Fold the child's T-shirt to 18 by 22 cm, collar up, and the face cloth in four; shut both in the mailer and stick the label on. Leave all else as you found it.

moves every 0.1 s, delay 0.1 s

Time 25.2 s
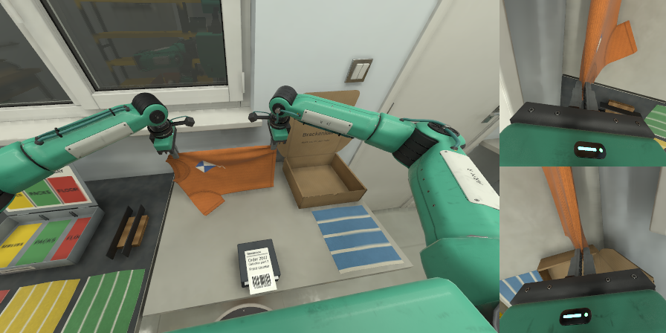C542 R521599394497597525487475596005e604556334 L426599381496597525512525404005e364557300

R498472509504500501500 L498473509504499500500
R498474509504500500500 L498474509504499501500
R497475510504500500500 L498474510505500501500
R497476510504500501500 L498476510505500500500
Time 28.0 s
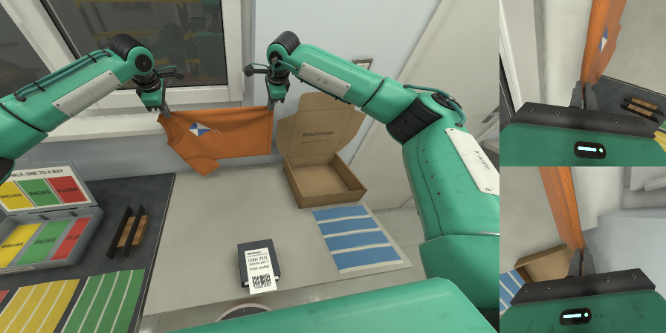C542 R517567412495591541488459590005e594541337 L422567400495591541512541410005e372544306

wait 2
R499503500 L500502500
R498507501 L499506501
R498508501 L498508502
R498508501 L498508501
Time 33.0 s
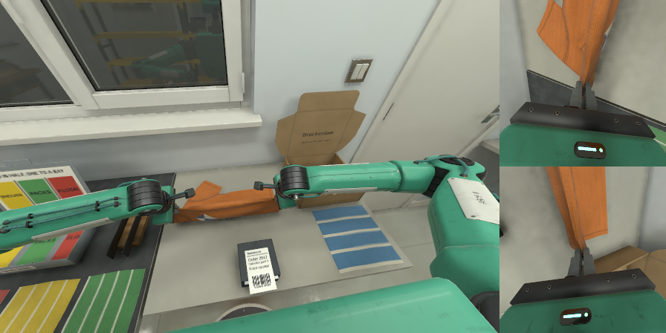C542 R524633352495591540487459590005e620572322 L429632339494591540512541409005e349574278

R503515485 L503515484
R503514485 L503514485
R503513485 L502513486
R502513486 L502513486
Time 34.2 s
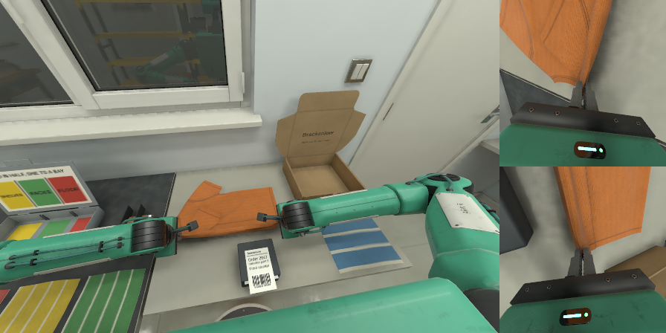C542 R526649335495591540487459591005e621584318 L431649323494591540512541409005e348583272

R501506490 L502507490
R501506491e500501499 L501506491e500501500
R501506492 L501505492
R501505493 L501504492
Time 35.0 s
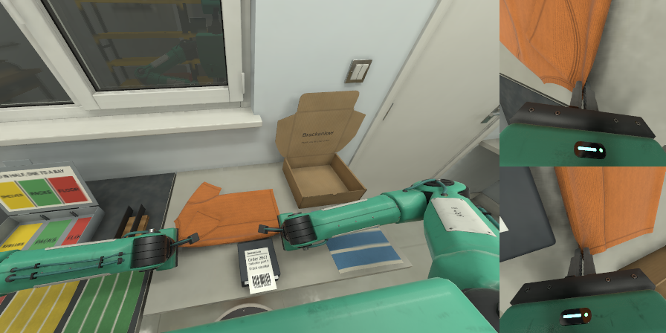C542 R527655329495591540487459591005e621587316 L432655316494591540512541409005e348586270

hold
hold
R501499499
R501499499500500501517 L500499499500500500517
R501498497 L500498497
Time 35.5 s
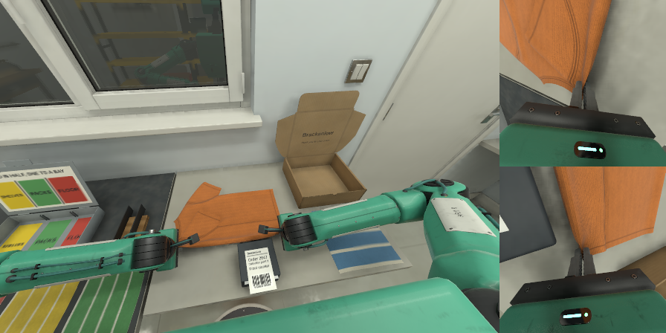C542 R527655329495591540487459591005e621587316 L432655316494591540512541409005e348586270

R501497495500500500514 L501496495500500500512
R501495493 L501495493
R501494491500500500506 L501494491500500500506
R501491489 L502491489
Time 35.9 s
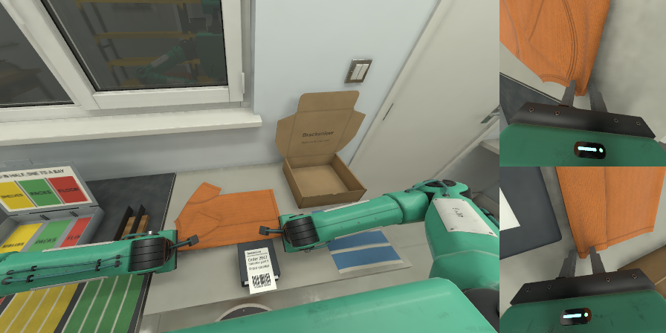C542 R527653327494591540488460591033e622587316 L432653314494591540512541409033e348586270

R501486489 L502486488
R501477491 L502477491
R501472493 L501472495
R501480496 L500481498
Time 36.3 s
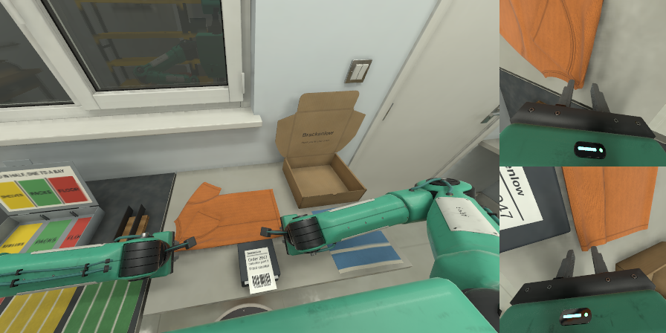C542 R528646323494591540488459591033e622586316 L433646310494591540512541409033e347585269

R501493499500500500505 L500494500500500500505
R500499499 L500499500
hold
L500499499500500500497
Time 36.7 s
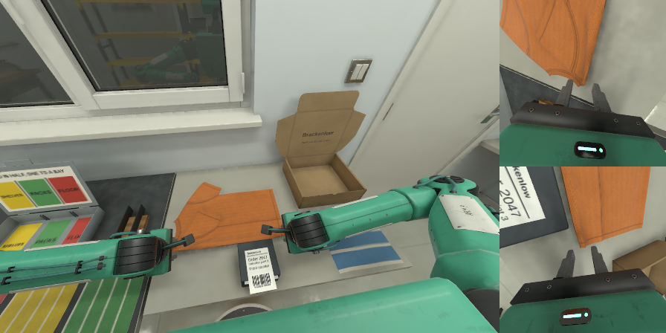C542 R528643322494591540488460591033e623584316 L433643310494591540512541409038e346583269

R500500499500500500505
hold
R500499499500500500497 L501500499500500500507
hold
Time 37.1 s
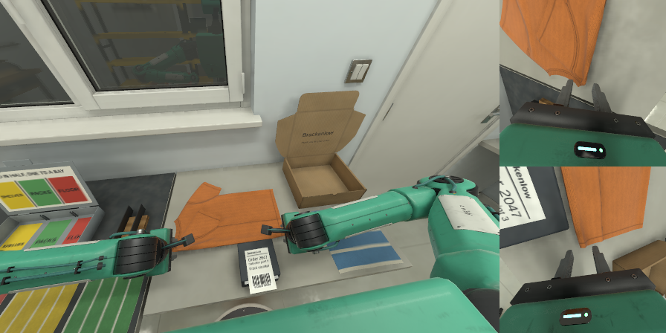C542 R528643322494591540488460591035e623584316 L433643310494591540512540409038e346583269

hold
L500499499
hold
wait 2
R500493507498500499504 L501491507499500500500
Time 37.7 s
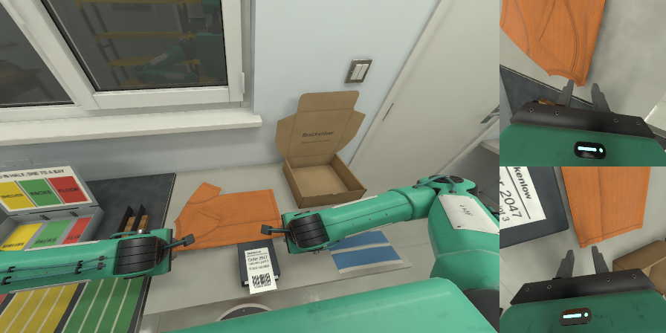C542 R528642322494591540488460591035e623584316 L433643310494591540512540409035e346583269

R499486514497500499500 L502484517497500500500
R498482520496500499500e498480508 L503481526495500499500
R498481522495500499497 L503481530494500499500e505484520
R497481525494500499500 L503481534494500499500
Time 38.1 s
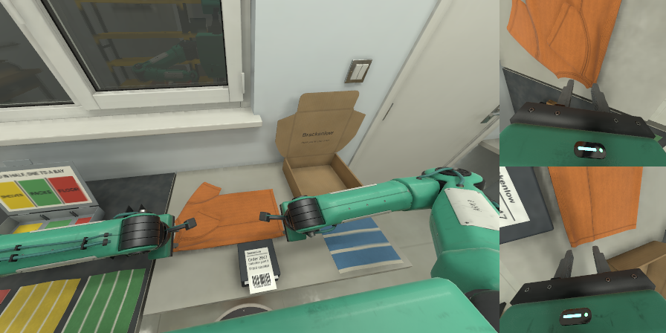C542 R527637329495593535487464593039e622579318 L434636319495594535513535407035e347579274

R497484527493500499500 L504483538494500499500
R496488529493500499500 L505488541493500499500
R496493531493501499500 L505492544493500499500
R496498533493501499500 L504497546493500499500
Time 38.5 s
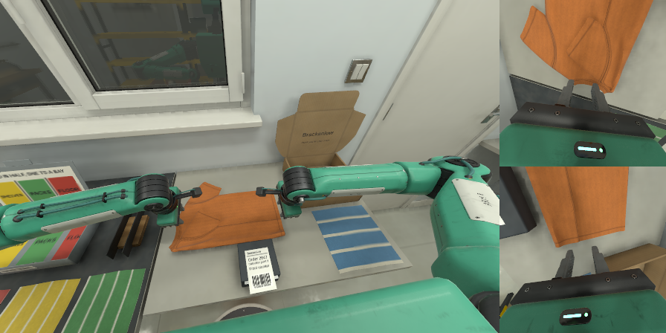C542 R526631341497597525487475596036e621572321 L436631336496597525513525404035e352574284

R496501534493500499500 L504501547494500499500
R495504534493500499500 L504503547494500499500e522498527
R495506533493500499500 L504505547494500499500
R496508532494500499500 L504508547494500499500
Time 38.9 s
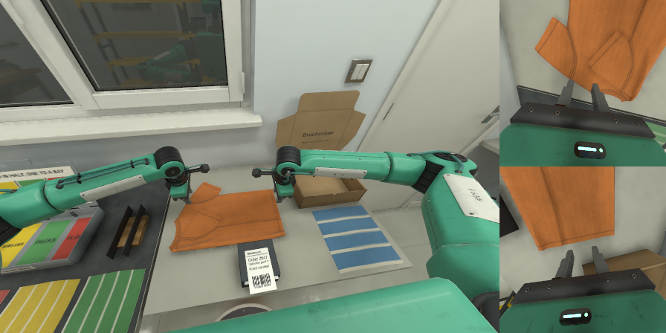C542 R524632356499599514487486598036e616571325 L438631356498599514513514402035e361574295

R496510531495500499500 L503511545494500499500
R496513529495500499500 L503513541495500499500
R496514527495500499500 L503514538496500500500
R497514523496500500500 L502514533496500500500
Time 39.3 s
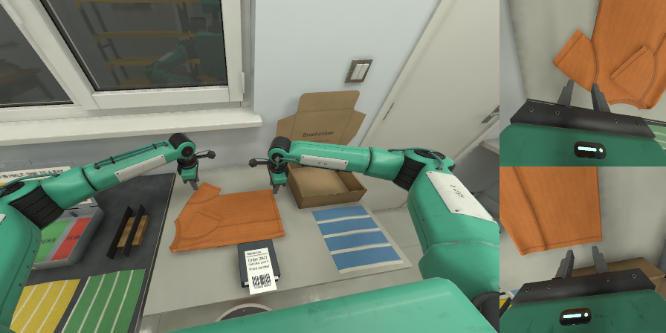C542 R522637370500600504487496599036e609573329 L439637375500600504513504401035e373575305

R497513519497500500500 L502513527497500500500
R498507510 L501508515
hold
R500499498500500500500 L499500498501500500500
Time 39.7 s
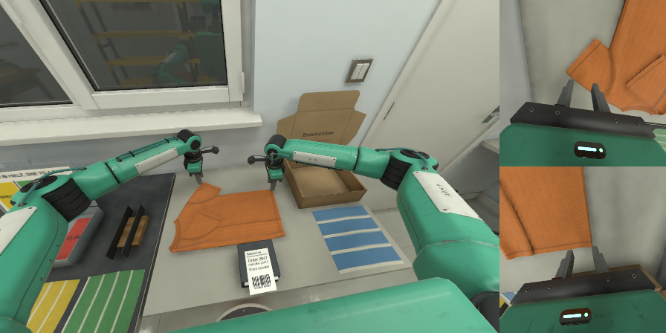C542 R521642376500600500487500599036e603575332 L440641385500600500513500401035e383577311

hold
hold
R500499500
hold
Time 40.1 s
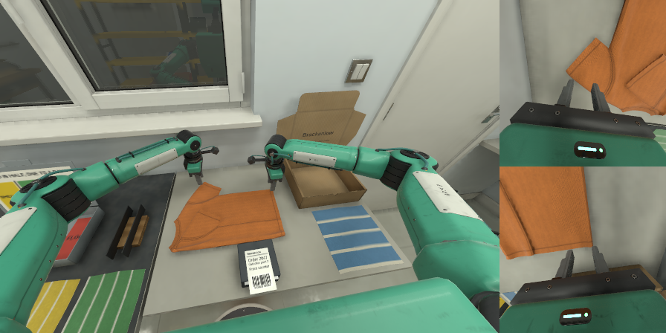C542 R521642376500600500487500599036e603575332 L440642385500600500513500401035e383578312

hold
R499498500
hold
hold
hold
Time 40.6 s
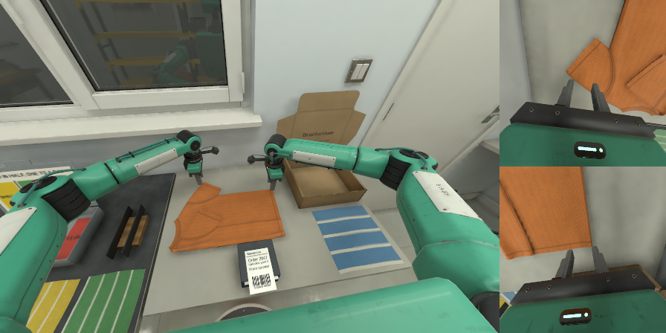C542 R521642377500600500487500599036e603575332 L440642385500600500513500401035e383578312

R501507499500500500495 L500507500500500500496e505501503
R502516499 L500516502
R502522499 L500522503
R502524500 L499524503
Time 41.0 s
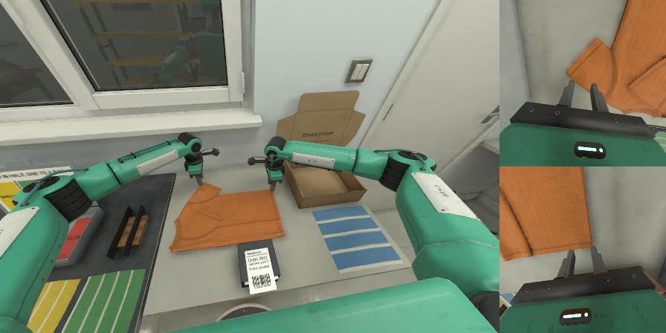C542 R521645377500600500487500599031e603577332 L440645386500600500513500401031e384579312

R502522500501500500500 L499522503
R501518499 L499519502
R501510499 L500510501500500500500
hold
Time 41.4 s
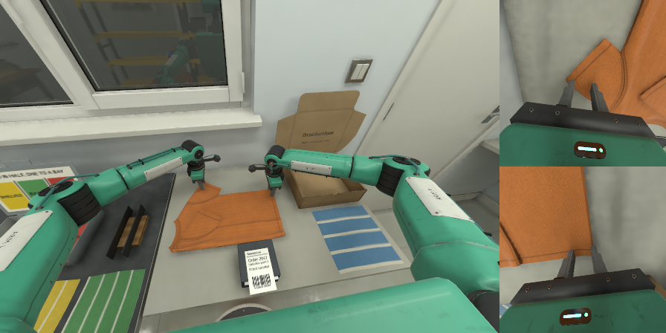C542 R522655377500600500487500599031e602581331 L440655387500600500513500401031e387583312

hold
hold
R500500499 L500500499
R500501499 L500501499
R500502499 L500503499
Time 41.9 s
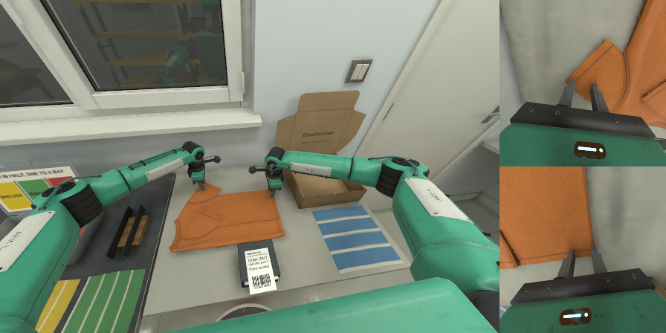C542 R522656377500600500487500599031e602582331 L440656388500600500513500401031e388584312

R500503499 L500503499
R500503499 L500503499
R500503499 L500502499
L500503499
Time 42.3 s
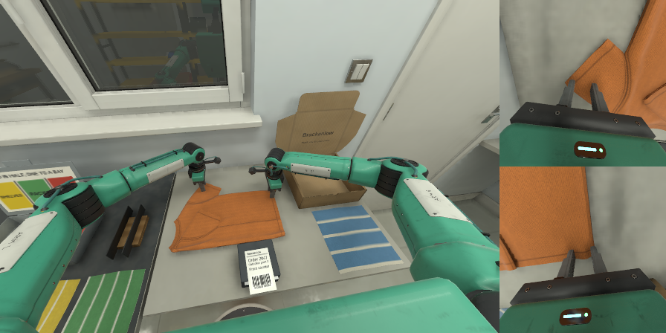C542 R522657377500600500487500599031e602582331 L440658388500600500513500401031e388585312

R500503499 L500504499
hold
L499503499
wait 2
R500503499500500500490 L500503499500500500490
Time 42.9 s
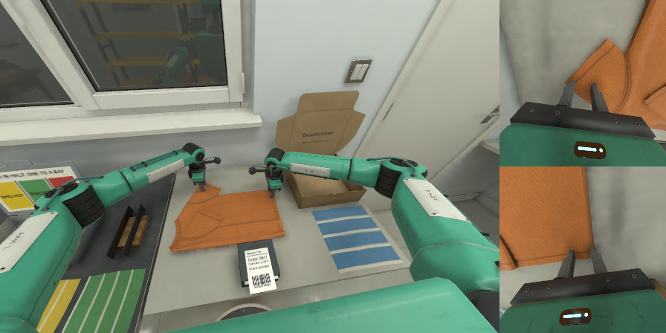C542 R522657378500600500487500599031e602583332 L440658388500600500513500401031e388585313

R500503499500500500490 L500503499500500500490
L500503499500500500490
R500503499500500500503 L499503499500500500503
R500503499500500500496 L499503499500500500496
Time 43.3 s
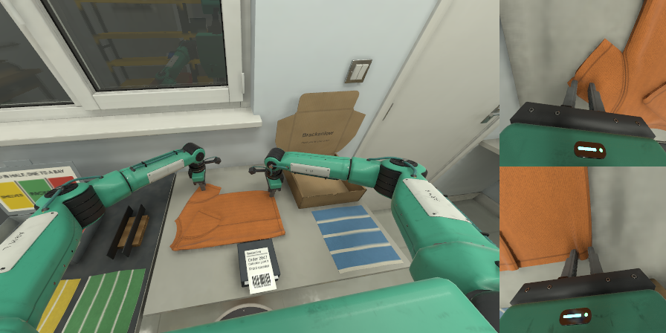C542 R522657378500600500487500599021e602583332 L440658388500600500513500401024e388585313

hold
hold
hold
R500502499500500500493 L499503499500500501492
hold
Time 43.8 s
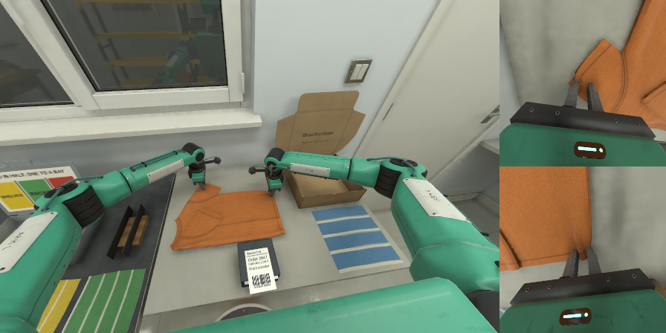C542 R522657378500600500487500599017e601583332 L440658388500600500513500401018e388585313

R500503499
hold
R500503499501499500496 L499503499499500500497
hold
